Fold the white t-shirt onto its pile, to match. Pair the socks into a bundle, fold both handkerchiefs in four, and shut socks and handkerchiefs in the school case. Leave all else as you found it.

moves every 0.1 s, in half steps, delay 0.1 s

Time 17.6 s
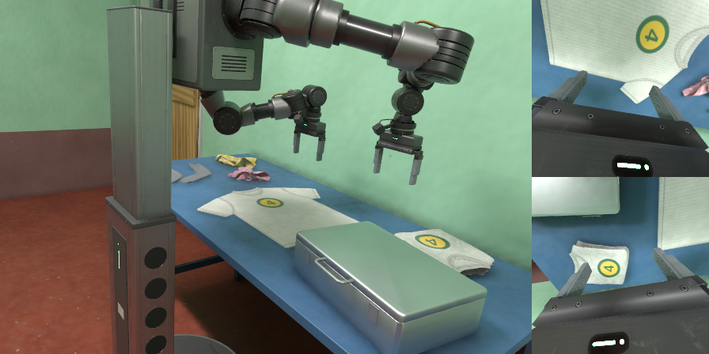C517 R597578525500600500438500578110e591494468 L543586606500600500438500579110e470555597

L504498505504502499500
L516494516511506494500
L533490531521514487500
L553482546534524481500
L568474553542532475500
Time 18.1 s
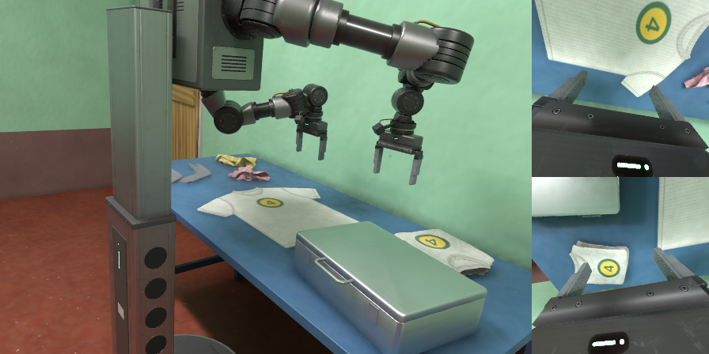C517 R597578525500600500438500578110e591494468 L547585609505600508442496582110e471554600

L583464553548540472500
L591458546551550469500
L595460532551562469500e502468575
L587470514548570472500e500460584
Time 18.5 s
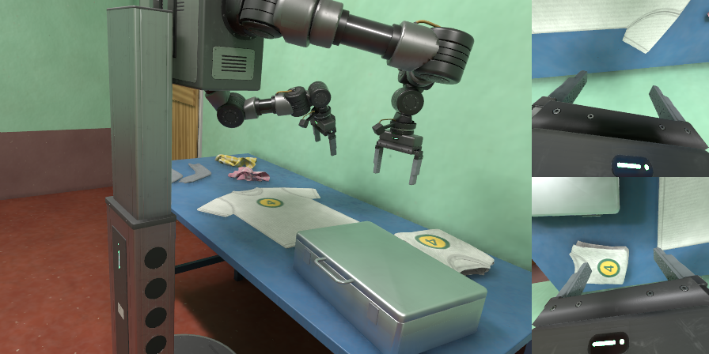C517 R597578525500600500438500578110e591494468 L567577620534586538469472591110e473547616

L569490498540578481500e498452589
L541518489534582493500e493448589
L503548491524580509500e489444588
L461572504516574522500e486438585
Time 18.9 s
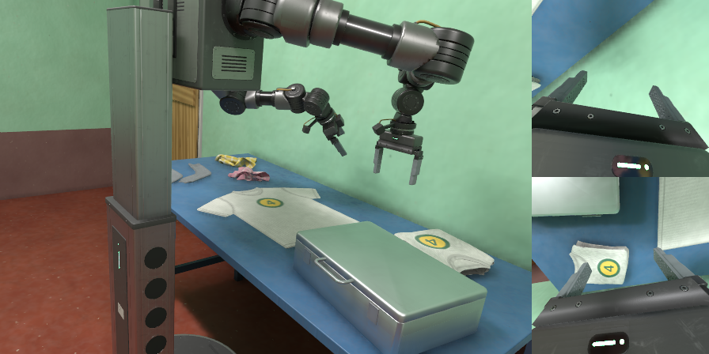C517 R597578525500600500438500578110e591494468 L579577620563570532516447583110e473536634

L420590524508566537500e481434582
L382596545501554548500e479432576
L356588567495540556500e476434569
L339572580494528559500e476436561
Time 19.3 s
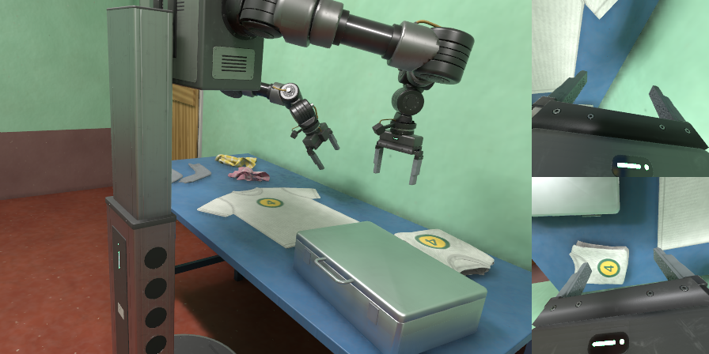C517 R597578525500600500438500578110e591494468 L560596626551585510563454563110e468522650

L338550583493516557500e477440552
L345530578492506553500e480452540
L366514565492500547500e485460530
L392504550494498538500e488470521
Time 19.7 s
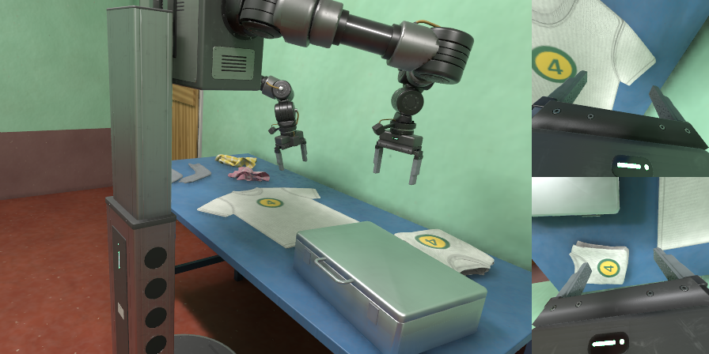C517 R597578525500600500438500578110e591494468 L528605643516599502581486557110e463512660

L425498535496496527500e494474515
L459498518
L487500504500498506500
hold
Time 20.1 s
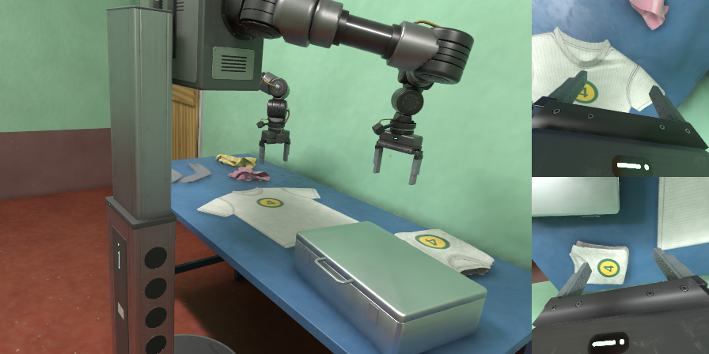C517 R597578525500600500438500578110e591494468 L514605650501600500581499559110e462508662

hold
hold
R490510520500486500492e504496524 L500506500500502500495
R480522540500472500485e507488548 L498514501500502500490
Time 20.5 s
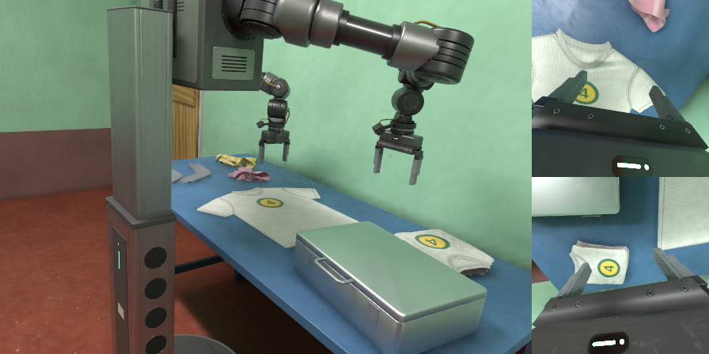C517 R597578525500600500438500578110e591494468 L515605650500600500581500559110e462508662

R476528550500466500500e508482556 L498518501
R476528548500466500493e504492551 L500518500500500500485
R477528545500468500500e500508551 L500518500
R478530541500468500494e497516547 L499516498499500498495
